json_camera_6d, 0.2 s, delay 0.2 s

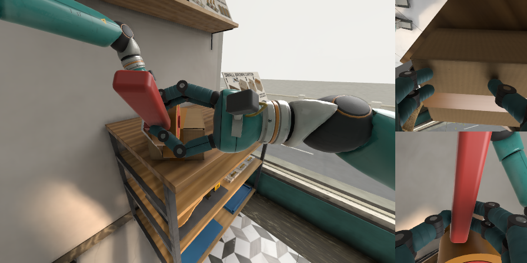R -60 -20 216, -98 -5 18, 7 -99 10, 16, tips 0 -18 144, 12 16 146, -12 13 146. L -131 -53 451, 34 88 34, 2 -36 93, 67, tips 0 42 146, 12 -42 146, -12 -42 147. Base. Head 8 24. Camera 268, 0 -91 -41
{"right": {"position": [-0.060, -0.020, 0.216], "rotation": [-0.171, -0.114, -0.979, 0.068, -0.992, 0.104], "gripper": 0.016, "thumb": [0.000, -0.018, 0.144], "index": [0.012, 0.016, 0.146], "middle": [-0.012, 0.013, 0.146]}, "left": {"position": [-0.131, -0.053, 0.451], "rotation": [-0.939, 0.313, 0.143, 0.020, -0.365, 0.931], "gripper": 0.067, "thumb": [0.000, 0.042, 0.146], "index": [0.012, -0.042, 0.146], "middle": [-0.012, -0.042, 0.147]}, "base": [0.000, 0.000, 0.000], "head": [0.139, 0.418]}

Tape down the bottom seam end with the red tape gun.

{"right": {"position": [-0.055, -0.056, 0.218], "rotation": [-0.172, -0.294, -0.940, 0.068, -0.956, 0.287], "gripper": 0.001, "thumb": [0.000, 0.008, 0.132], "index": [0.012, -0.007, 0.135], "middle": [-0.012, -0.006, 0.137]}, "left": {"position": [-0.131, -0.042, 0.454], "rotation": [-0.940, 0.310, 0.145, 0.025, -0.361, 0.932], "gripper": 0.071, "thumb": [0.000, 0.043, 0.146], "index": [0.012, -0.048, 0.148], "middle": [-0.012, -0.042, 0.147]}, "base": [0.000, 0.000, 0.000], "head": [0.139, 0.417]}
